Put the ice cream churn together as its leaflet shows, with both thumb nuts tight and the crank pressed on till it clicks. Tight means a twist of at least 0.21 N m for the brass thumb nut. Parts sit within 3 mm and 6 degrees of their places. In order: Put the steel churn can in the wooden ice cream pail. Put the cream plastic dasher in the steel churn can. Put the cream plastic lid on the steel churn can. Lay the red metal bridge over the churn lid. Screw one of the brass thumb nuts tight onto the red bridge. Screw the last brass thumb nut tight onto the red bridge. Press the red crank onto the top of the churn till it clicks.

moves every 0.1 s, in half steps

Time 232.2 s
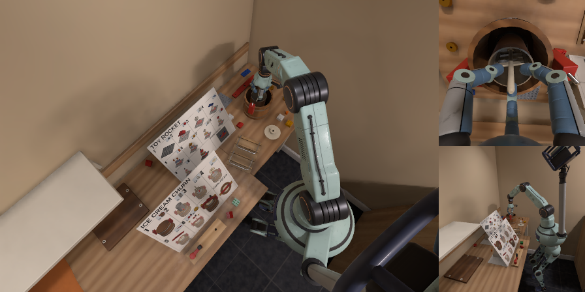C568 R542732416498600499410498457030t500477646i520512647m480512647e555630340

R499452497t500494501i506503500m494503500
R500430486501498503500t500489501i510505500m490505500
R500422468502496504500i509505500
R502426438504496508500t500495500m495503500
R507444412506494509500
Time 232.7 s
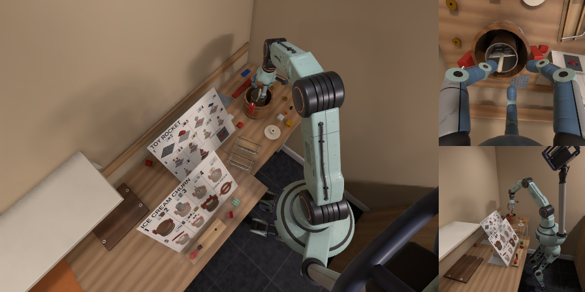C568 R542714406494600503411496454051t500466647i529517647m471517647e557617329

R519492406505494506500
R532540412
R537578429497500498500
R540592445496502495500
R543604452495504494500
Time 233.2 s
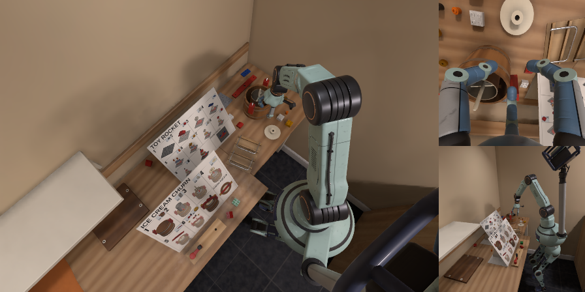C568 R551730386494600503412496453051t500466647i530517647m471517647e559609318

R544602455496504492500
R543594459497502493500
R540584460497502493500
R532566468
R523548477499502497500
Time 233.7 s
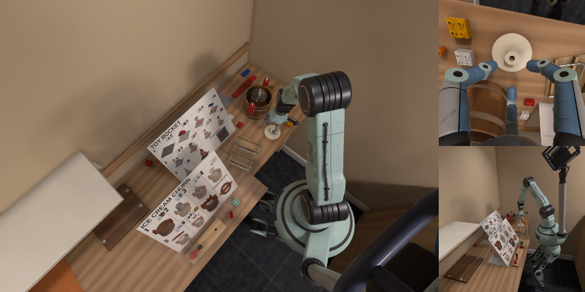C568 R561752376499600500411499455051t500466647i530517647m471517647e560616328

R512524489
hold
hold
R500500500
R500504500
R499520502
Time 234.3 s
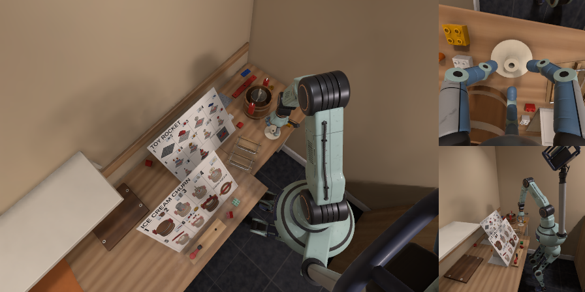C568 R562755375499600501410500455051t500466647i530517647m471517647e560617329

R497536505
R495542507
R496540502
R498532499
R500524500500500500500
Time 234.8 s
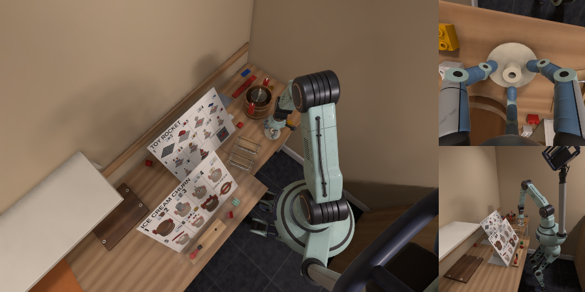C568 R561765376499600500410499455051t500466647i530517647m471517647e559624336

R502514501
hold
hold
Rt500506500i496497500m504497500
hold
Rt500506500i496497500m504497500
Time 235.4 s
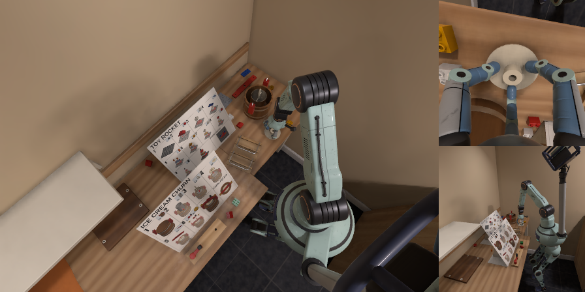C568 R562766376499600500410499455043t500471647i527515647m474515647e559625337

Rt500506500i496498500m505498500
Rt500506500i496498500m505498500
Rt500506500i496498500m505498500
Rt500506500i496498500m505497500
Rt500506500i496498500m504497500
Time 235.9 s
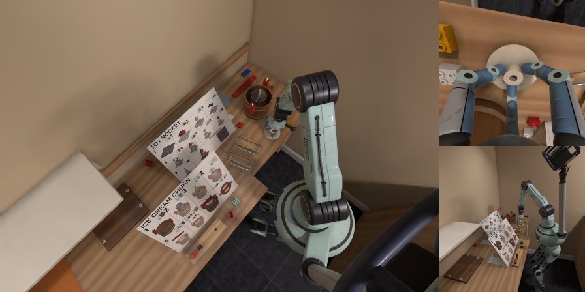C568 R562766376499600500410500455029t500480647i522513647m481511647e559625337

Rt500506500i496498500m505497500
Rt500500499i500499500m505497500
Rt500503498i496497498m504498498
Rt500508496i490494495m509494495
Rt500514494i484491492m514492492
Rt500515493i483490491m516491491
Rt500514494i483490492
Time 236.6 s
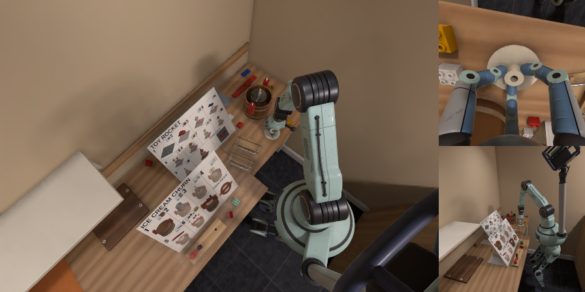C568 R562766376499600500410500455024t500483646i520512646m484510646e559625337

hold
R500496500t500513494
R498482499
R498466499
R500450500
R503442499
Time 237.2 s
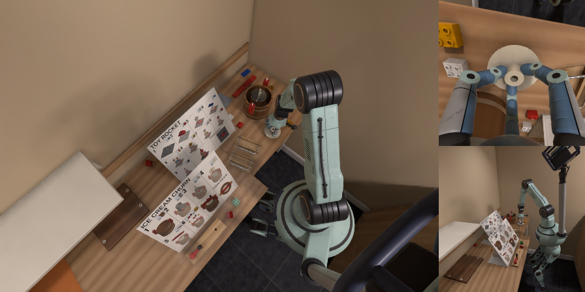C568 R561759376499600501410500455023t500483646i520512646m484510646e559620333

R503450499
R500464500
R499480502
hold
hold
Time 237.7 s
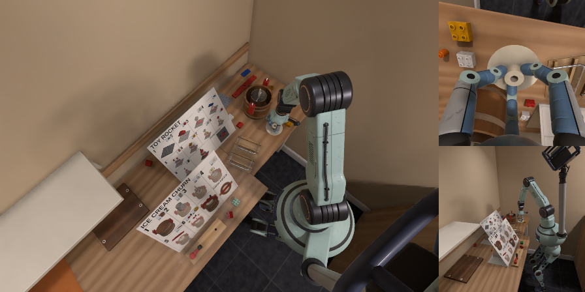C568 R562751376499600500410499455023t500483646i520512646m484510646e560615327

hold
R493482507
R483458517499498502500
R473432528501498503500
R465414539499498504500
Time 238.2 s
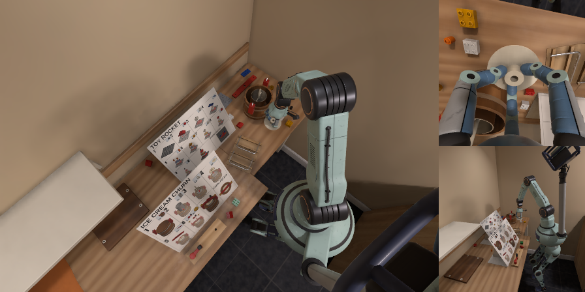C568 R557740380498600500411498455023t500483646i520512646m483510646e560612324

R461404546499498504500
R456402552
R446408560501500503500
R434422566
R429448567499502497500
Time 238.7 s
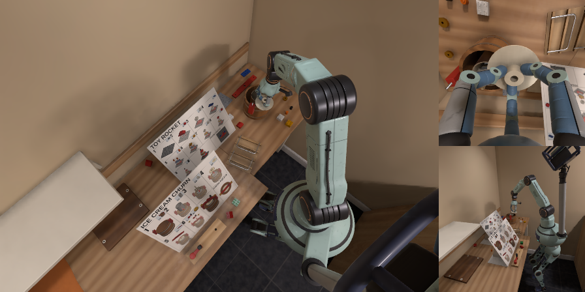C568 R543716396496600500411497454023t500483646i520512646m483510646e558610320

R431468564
R446484550501502496500
R462494534
R480498518
hold
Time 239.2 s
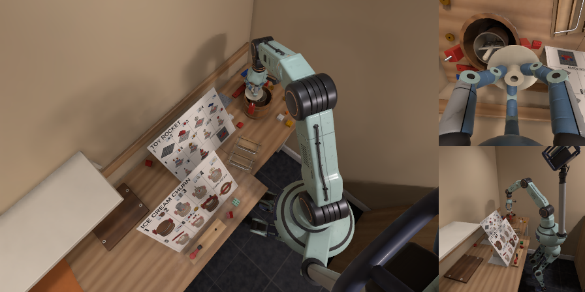C568 R532713406499600500411499455023t500483646i520512646m483510646e552617327

hold
hold
R513502514
R525504527
R532504534
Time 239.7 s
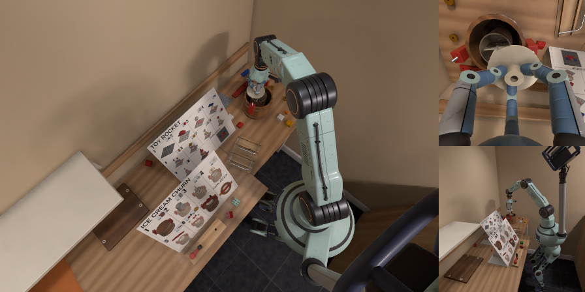C568 R536713410499600500411499455023t500483646i520512646m483510646e553619329

R534504536
R530508533
R526510530501500498500
R516514519
R505518506
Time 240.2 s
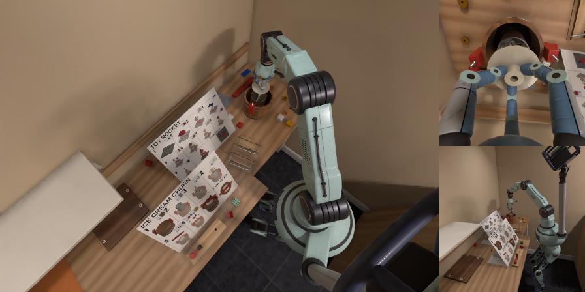C568 R542716417499600500411500455023t500483646i520512646m483510646e556624335

R500520500
R500520500
R500522500
R500522500
R500524500
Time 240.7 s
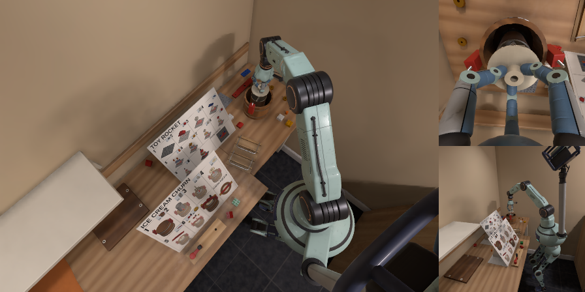C568 R542722417500600501411500455023t500483646i520512646m483510646e556626337

R500530500
R498536499
R497540501
R499536502
R499530502
